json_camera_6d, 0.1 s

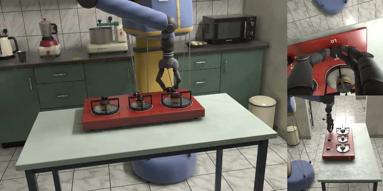R 144 -45 1662, 6 94 34, 99 -1 -14, 26, tips 0 -25 176, 15 24 178, -15 24 178. Base. Camera 632, -5 -94 -34
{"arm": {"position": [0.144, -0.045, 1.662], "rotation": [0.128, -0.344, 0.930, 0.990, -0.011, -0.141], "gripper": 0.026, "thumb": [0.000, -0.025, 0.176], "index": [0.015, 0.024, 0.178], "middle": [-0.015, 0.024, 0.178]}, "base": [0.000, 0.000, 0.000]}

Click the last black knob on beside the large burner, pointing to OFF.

{"arm": {"position": [0.144, -0.041, 1.664], "rotation": [0.128, -0.344, 0.930, 0.990, -0.012, -0.141], "gripper": 0.011, "thumb": [0.000, -0.007, 0.170], "index": [0.015, 0.011, 0.174], "middle": [-0.015, 0.008, 0.173]}, "base": [0.000, 0.000, 0.000]}
